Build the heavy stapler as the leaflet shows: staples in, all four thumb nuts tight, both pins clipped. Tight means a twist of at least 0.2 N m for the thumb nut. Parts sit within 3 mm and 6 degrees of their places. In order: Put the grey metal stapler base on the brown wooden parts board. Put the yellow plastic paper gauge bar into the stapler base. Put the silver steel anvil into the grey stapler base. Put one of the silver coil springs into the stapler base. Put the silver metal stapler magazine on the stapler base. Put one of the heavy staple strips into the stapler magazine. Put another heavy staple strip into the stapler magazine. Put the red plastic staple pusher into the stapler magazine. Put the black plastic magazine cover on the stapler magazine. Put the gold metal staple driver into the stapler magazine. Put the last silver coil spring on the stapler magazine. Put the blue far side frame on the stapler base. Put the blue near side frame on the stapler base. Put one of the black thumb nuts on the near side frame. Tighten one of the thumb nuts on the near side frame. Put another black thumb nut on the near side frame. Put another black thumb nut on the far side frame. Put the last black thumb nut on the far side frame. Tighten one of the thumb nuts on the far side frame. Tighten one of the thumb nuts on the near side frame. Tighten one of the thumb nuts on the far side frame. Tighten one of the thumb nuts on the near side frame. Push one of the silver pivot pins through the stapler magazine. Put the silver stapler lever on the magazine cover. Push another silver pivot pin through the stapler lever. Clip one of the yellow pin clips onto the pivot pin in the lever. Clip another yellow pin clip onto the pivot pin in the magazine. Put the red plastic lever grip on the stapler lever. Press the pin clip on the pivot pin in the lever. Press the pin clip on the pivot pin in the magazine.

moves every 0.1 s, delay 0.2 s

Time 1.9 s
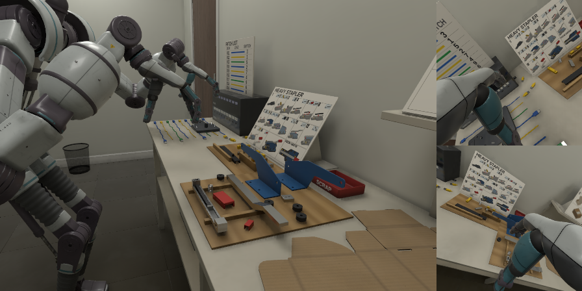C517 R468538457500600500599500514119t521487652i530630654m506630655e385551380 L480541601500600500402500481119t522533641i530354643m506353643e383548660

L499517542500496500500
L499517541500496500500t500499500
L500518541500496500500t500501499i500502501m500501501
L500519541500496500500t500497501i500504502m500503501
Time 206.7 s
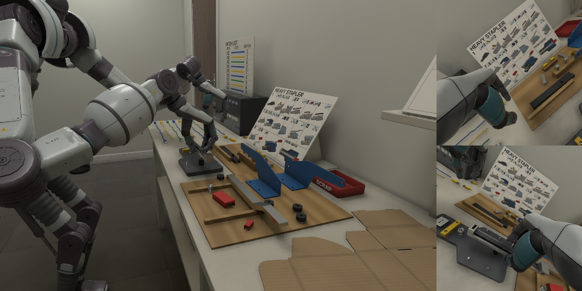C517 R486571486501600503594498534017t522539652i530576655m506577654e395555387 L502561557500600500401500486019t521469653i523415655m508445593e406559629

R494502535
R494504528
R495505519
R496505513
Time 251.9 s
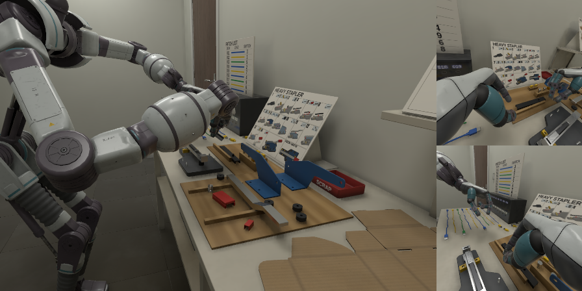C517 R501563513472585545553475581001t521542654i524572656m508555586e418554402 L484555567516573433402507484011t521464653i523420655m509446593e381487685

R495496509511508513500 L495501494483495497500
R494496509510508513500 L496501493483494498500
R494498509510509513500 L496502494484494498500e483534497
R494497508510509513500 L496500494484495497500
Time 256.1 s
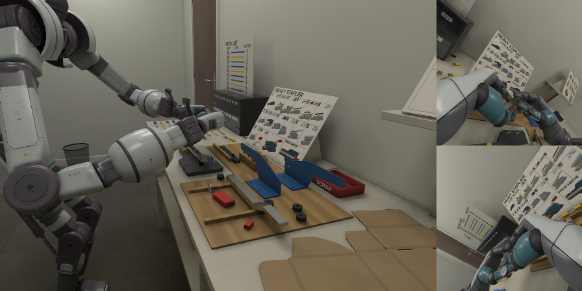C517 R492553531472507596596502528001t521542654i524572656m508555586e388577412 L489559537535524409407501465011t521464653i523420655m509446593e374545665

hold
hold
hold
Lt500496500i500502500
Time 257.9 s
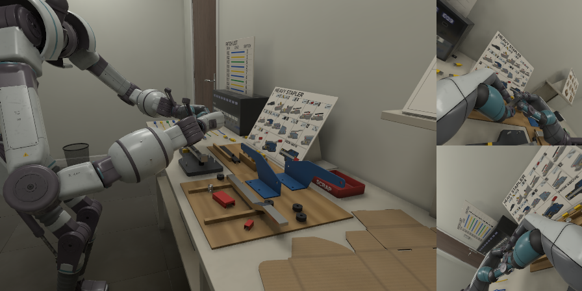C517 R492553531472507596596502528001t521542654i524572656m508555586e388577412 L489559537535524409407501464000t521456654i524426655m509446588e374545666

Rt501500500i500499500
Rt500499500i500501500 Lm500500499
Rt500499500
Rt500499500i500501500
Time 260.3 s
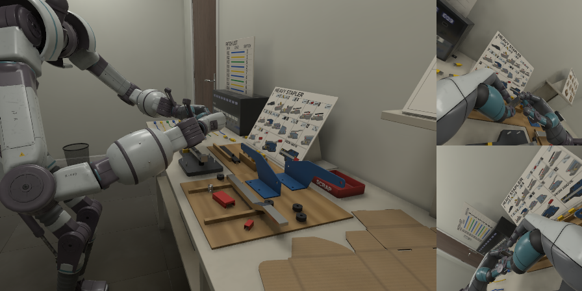C517 R493552526472507596596502528015t522533653i523583655m509555593e387576409 L489559537535524409407501465000t522456654i524426655m509446585e374545666

hold
R501499499
hold
hold
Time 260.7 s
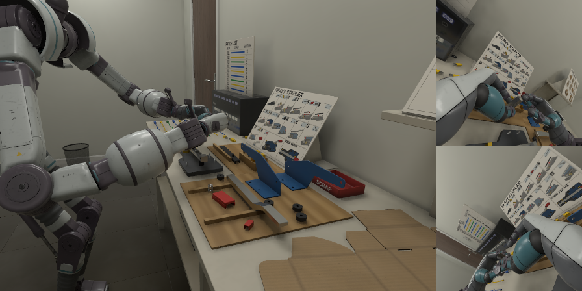C517 R494552522472507596596502528015t522533653i523583655m509555593e387575408 L489559537535524409407501465000t522456654i524426655m509446585e374545666

hold
R500499493 L500500499502500500500
R501497485 L499499497505500502500
R504495471e496490483 L498498495510499504500
R506493460 L497497493514499505500
R508491450 L496498492517500506500e532467507
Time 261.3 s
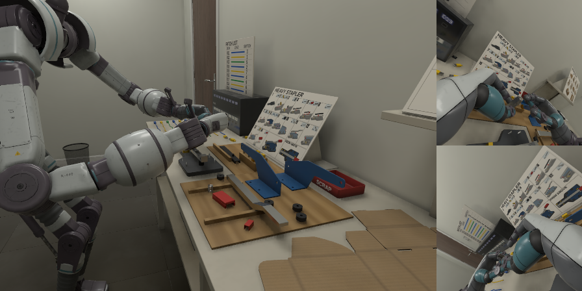C517 R495551519472507596596502528015t522533653i523583655m509555593e386574407 L489559537534527410407501464000t522456654i524426655m509446585e375544666

R507491450499500500500 L494499491518500507500
R504491457493500498500 L495499492518500508500
R498493468487499496500 L494499492518500508500e535475495
R494494475483498494500 L495498492518500508500
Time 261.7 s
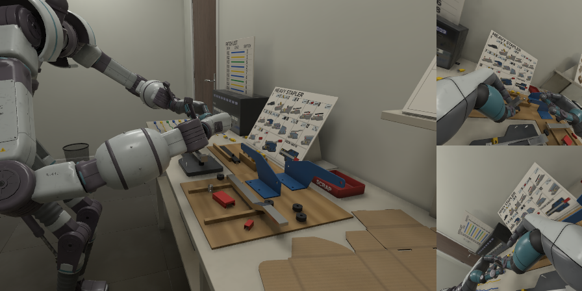C517 R497548501472508596596502528015t522533653i523583655m509555593e384569398 L487559535533547418407502463000t522456654i524426655m509446585e387532668

R493496478483499494500 L495499491519500508500
R493496479482499494500 L496499490519500508500
R493495480482499493500 L496499489519500507500e539483481
R493494480482498493500 L496499489518500507500
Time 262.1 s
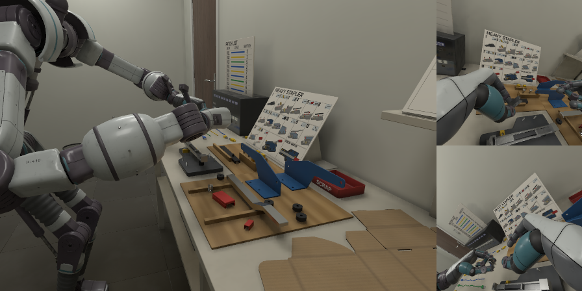C517 R495547489472529592596501528015t522533653i523583655m509555593e384557385 L484560532527569433407501463000t522456654i524426655m509446585e400524665

R492495480482498494500 L496500489518500508500
R493495480482499494500 L496501489518500508500
R493494481482499493500 L497500489518500507500e540485469
R493495481482499493500 L497500489519500507500
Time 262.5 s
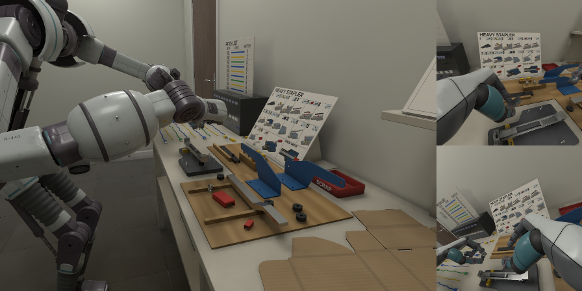C517 R492546481474553581595501530015t522533653i523583655m509555593e384543373 L482561529520586453407502463000t522456654i524426655m509446585e415519656

R493496481482499493500 L497499489519500508500
R494496481482499494500 L497500489518499508500
R493497481482499494500 L497501489518499507500
R493497481482499494500 L497501488518499507500e532486458
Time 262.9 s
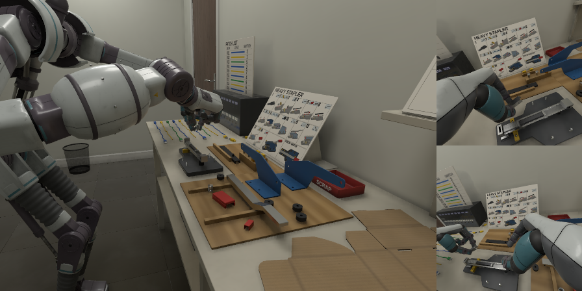C517 R490545472480574564595499531015t522533653i523583655m509555593e384528364 L480562526511596476407502464000t522456654i524426655m509446585e430513643

R492496482482499493500 L497500487518500507500
R492496482482498493500 L497501488518500507500e530477457
R492497482482499494500 L496503489518500507500e529470457
R493497482482499494500 L497505490516499506500e525467460
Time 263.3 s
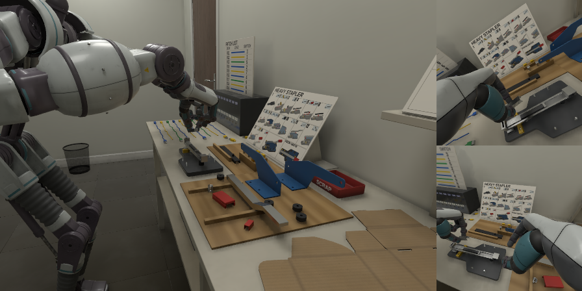C517 R487544464486589543595499532015t522533653i523583655m509555593e383515358 L478562523502600500407502464000t522456654i524426655m509446585e442508628

R493497482482499494500 L498509491513499505500e519473465
R493498482483499494500 L500512493e512482476
R493498484484499494500 L501513495e507489486
R494498489488499496500 L501513496500500501500e504493492
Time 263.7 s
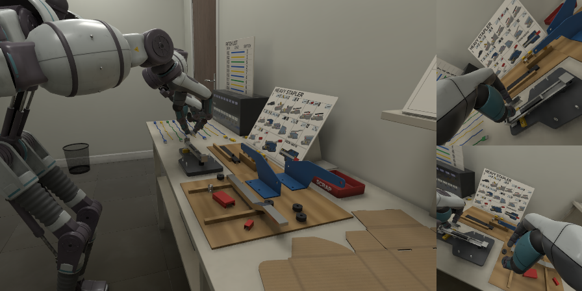C517 R484544455494598519594500534015t522533653i523583655m509555593e382503355 L476565520494597522407503464000t522456654i524426655m509446585e451497612

R497498493492499497500 L501514497e503495493
R499500496 L502514497
L501513496
L501509497
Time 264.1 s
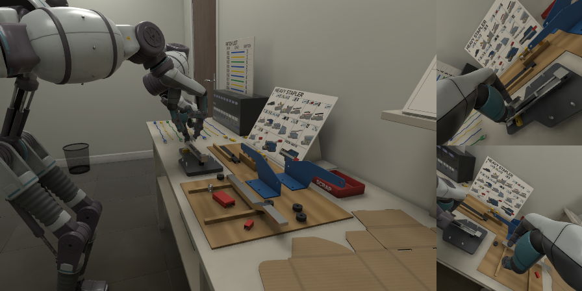C517 R482543450500600502594500535015t522533653i523583655m509555593e381495353 L476570519492597525407502463000t522456654i524426655m509446585e453493607

L500505499
hold
L500501500
hold
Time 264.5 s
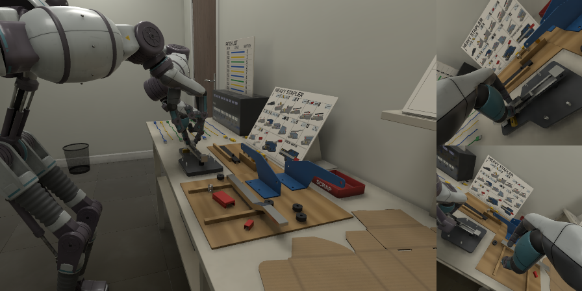C517 R482543449500600501594500535015t522533653i523583655m509555593e381494353 L477574517492597525407502464000t522456654i524426655m509446585e453495606

hold
hold
L500501501
L499501501499500499500
L499502501498501499500e500494503
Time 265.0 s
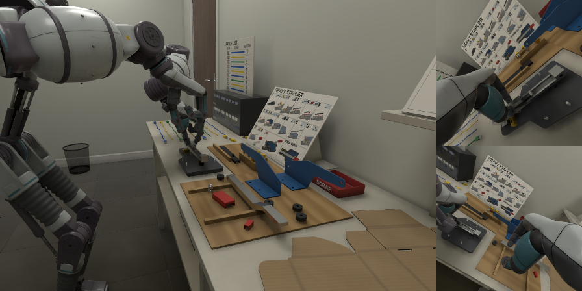C517 R482543449500600501594500535015t522533653i523583655m509555593e381494353 L477574517492597525407502464000t522456654i524426655m509446585e453495606

R500500500499500500500 L499502501498501499500e500488503
L500502500498501499500e501487500
R500500500 L500503500e502489498
L500504500
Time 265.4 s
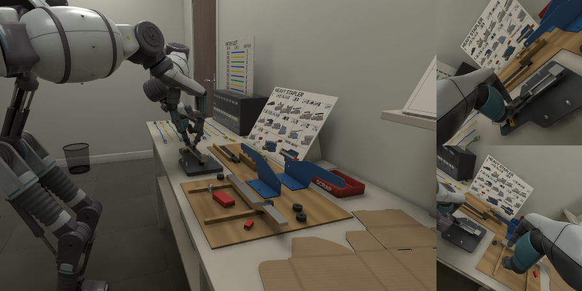C517 R482543449500600500594500535015t522533653i523583655m509555593e381495353 L477575518494597523407502464000t522456654i524426655m509446585e453493607

L500502500
L500501501
hold
L499500502
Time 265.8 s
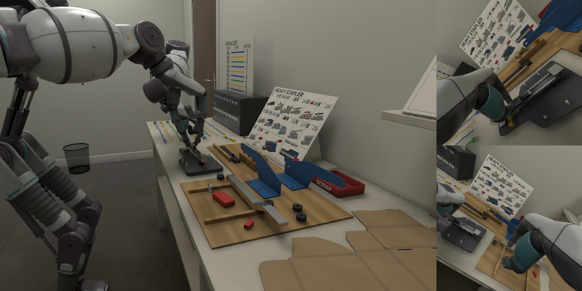C517 R482543449500600500594500535015t522533653i523583655m509555593e381495353 L477576518494597522406502465000t522456654i524426655m509446585e454491607

hold
hold
hold
hold
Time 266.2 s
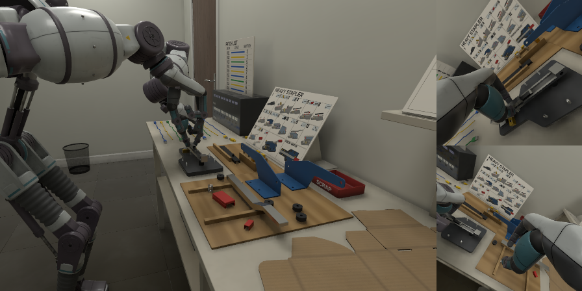C517 R482543449500600500594500535015t522533653i523583655m509555593e381495353 L477576518494597522406502465000t522456654i524426655m509446585e454491607

Lt500498499i500502499
Lt500501500i500501500
Li500499500
Li500499500
Lt500501500i500499500
Li500498500
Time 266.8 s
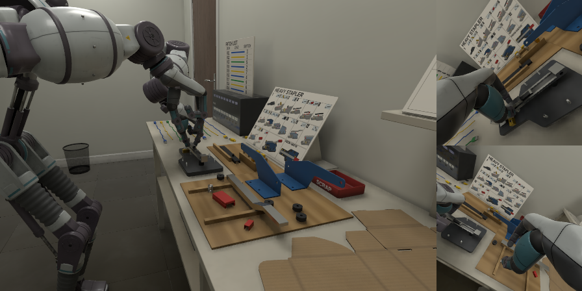C517 R482543449500600500594500535015t522533653i523583655m509555593e381495353 L477576518494597522406502465001t522457654i524425655m509446585e454491607

Lt500505500i499495500
Lt500508500i499493500m500500503
Li499495500m500501504
Lm500501505
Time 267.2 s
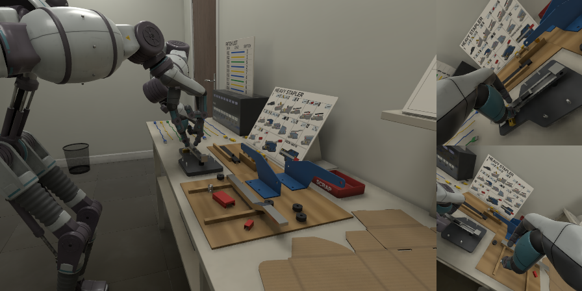C517 R482543449500600500594500535015t522533653i523583655m509555593e381495353 L477576518494597522406502465004t522458654i524423655m509446585e454491607

Lm500501504
Lm500500503
Li500501500m500499502
Lm500499502
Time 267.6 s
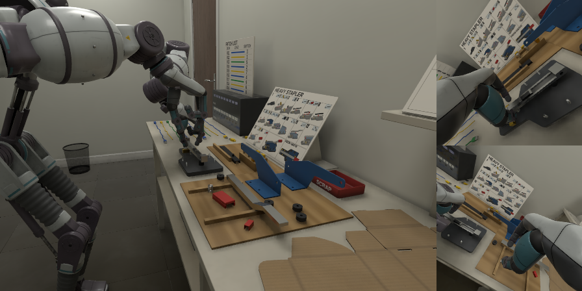C517 R482543449500600500594500535015t522533653i523583655m509555593e381495353 L477576518494597522406502465013t522465654i523418655m509447590e454491607

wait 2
R503502496500502500500t500502501i500497500 L500497500
R507505491500505500500t500501500i500496499 L500494500
R513510482500509500500t500506499i501492498m500500498 L500487499
R518515475500513500500t500502500i500499500m500499500 L501483501e500488502
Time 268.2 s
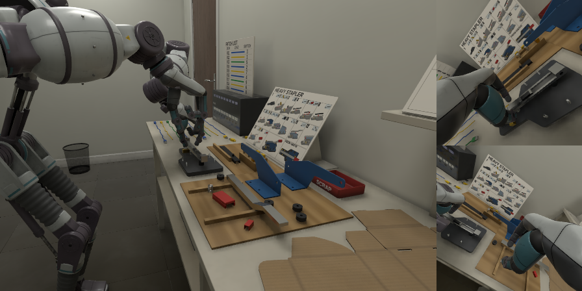C517 R482543448500600500594500535014t522534653i523582655m509555593e381495353 L476576518494597522406502465013t522465654i523419655m509446593e454491607

R521517470500516500500t500504499i500497499 L503480509499502500500
R522517468500517500500t501507499i501494499m500500497 L506481519498504500500
R523518467500517500500t499500500i500501500m500500501 L509486532496507500500
R524518467499517499500t499498501i499504501 L513490541495508500500e477485555
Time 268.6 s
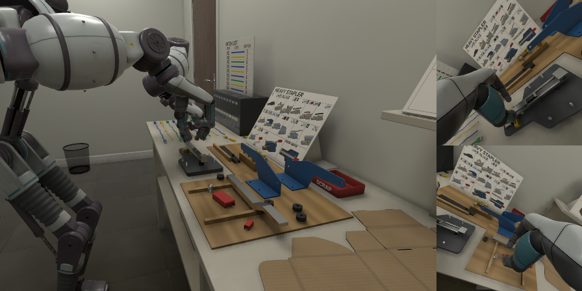C517 R489549439500600500598500519008t522537653i524578654m509554592e380497353 L477570519495598521406503466013t522465654i523419655m509446593e453486609

R524519468499517499500 L513494546494509500500
R523518469499517500500 L513495546494510500500e467488560
R524519469499518500500t500499500 L512495545494510500500
R525518469499518500500 L512493544494510500500e461490555
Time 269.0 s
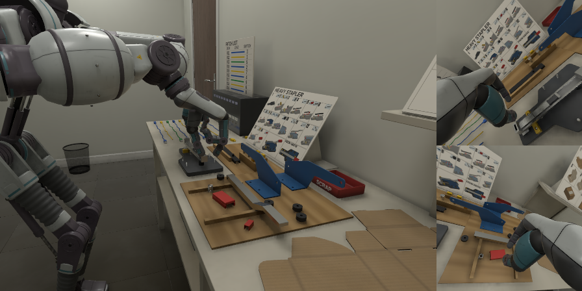C517 R498556426500600501600500495008t521538653i523579654m509554593e381503355 L482565534497599516403501476013t522465654i523419655m509446593e445481629

R526517469499517500500 L512493543493510499500
R525517469498517500500 L512493543493510499500e456493548
R525518469498518499500 L512495543494509500500
R523519469498517499500 L512495540495508500500
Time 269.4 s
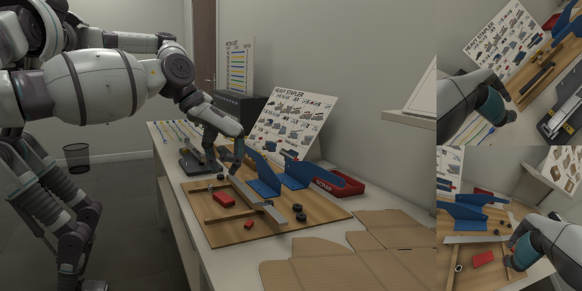C517 R508563413499600502596501471009t521537653i523579655m509554593e384515359 L487563551499600508400500490013t522465654i523419655m509446593e430477652

R518520474499512500500 L509497530496506500500
R513520480499508500500 L506497519497504499500e479497516
R509520486 L503498509
R506521490
